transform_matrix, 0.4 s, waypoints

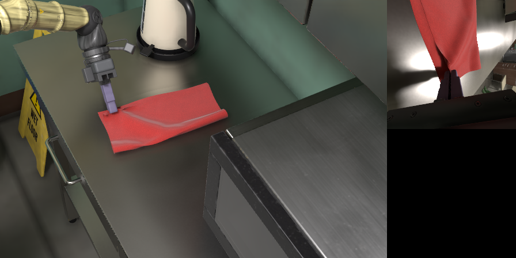R 640 126 22, -5 -68 -73, -5 -73 68, 2. Camera 269 -858 1126, 35 56 -75, 87 -49 4
matrix: 0.997 -0.054 -0.055 0.640 -0.077 -0.730 -0.679 0.126 -0.003 0.681 -0.732 0.022; gripper: 0.002

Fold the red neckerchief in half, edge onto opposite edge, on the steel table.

matrix: 0.996 -0.061 -0.059 0.641 -0.085 -0.758 -0.646 0.121 -0.005 0.649 -0.761 0.028; gripper: 0.026
